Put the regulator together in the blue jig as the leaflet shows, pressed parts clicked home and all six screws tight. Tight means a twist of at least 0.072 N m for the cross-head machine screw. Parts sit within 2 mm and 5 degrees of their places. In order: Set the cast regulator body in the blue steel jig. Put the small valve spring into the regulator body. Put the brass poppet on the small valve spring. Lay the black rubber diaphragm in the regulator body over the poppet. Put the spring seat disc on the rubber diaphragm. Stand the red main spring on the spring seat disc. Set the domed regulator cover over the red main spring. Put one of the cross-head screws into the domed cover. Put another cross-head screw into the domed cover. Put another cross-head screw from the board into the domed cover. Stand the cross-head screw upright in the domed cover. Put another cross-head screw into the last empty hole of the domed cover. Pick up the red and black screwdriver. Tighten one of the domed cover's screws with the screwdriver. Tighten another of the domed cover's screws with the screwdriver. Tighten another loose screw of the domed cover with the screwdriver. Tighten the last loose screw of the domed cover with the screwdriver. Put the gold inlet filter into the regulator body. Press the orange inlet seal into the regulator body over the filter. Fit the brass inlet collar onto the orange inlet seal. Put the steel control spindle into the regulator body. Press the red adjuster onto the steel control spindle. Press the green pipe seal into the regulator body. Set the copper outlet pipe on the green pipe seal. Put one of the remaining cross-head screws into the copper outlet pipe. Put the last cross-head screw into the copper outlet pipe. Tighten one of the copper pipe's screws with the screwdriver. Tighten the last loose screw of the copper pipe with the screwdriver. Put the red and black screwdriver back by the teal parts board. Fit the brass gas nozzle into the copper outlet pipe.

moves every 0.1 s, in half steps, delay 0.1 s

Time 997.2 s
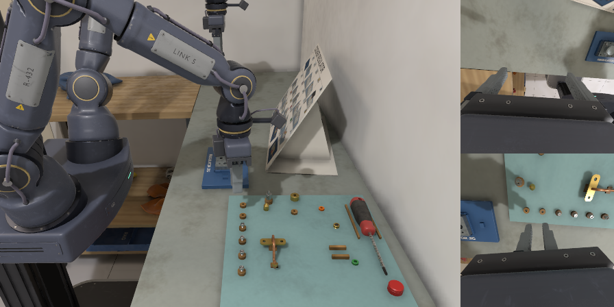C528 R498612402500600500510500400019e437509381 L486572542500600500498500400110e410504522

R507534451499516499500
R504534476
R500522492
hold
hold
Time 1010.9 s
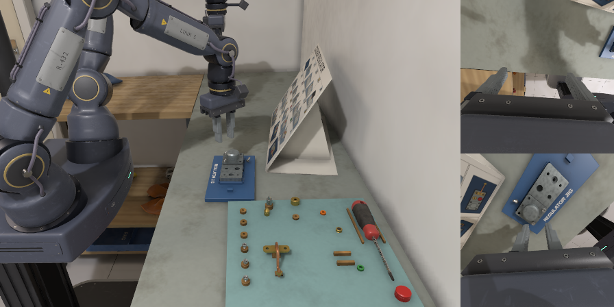C528 R490608459500600500426500433044e434513417 L486572542500600500498500400110e411504522

R501486493500462500536
R503486492500462500500
R503488492500460500500
R503486492500460500500
R503486492500460500500
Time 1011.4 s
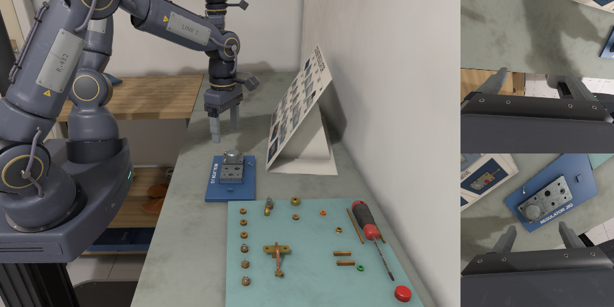C528 R491605457500600500450500413080e435512414 L486572542500600500498500400110e410504522

R503486492500462500500
R501488490500464500500
R501490493500472500500
R500492494500480500500
R499496496500490500500
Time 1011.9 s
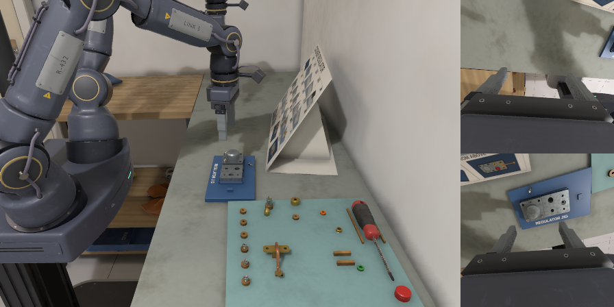C528 R492602456500600500479500402080e437512410 L486572542500600500498500400110e410504522

hold
hold
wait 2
R499500496500494500508
R499502493500486500500
R499504490500476500500
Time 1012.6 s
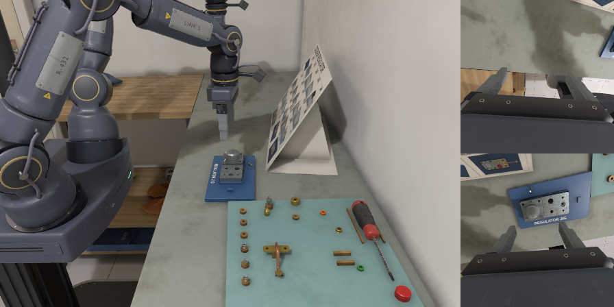C528 R492602455500600500484500401080e437512409 L486572542500600500498500400110e410504522

R499504487500468500500
R499504484500462500500
R500504483500462500500
R502506484501460499500
R500506486501460499500
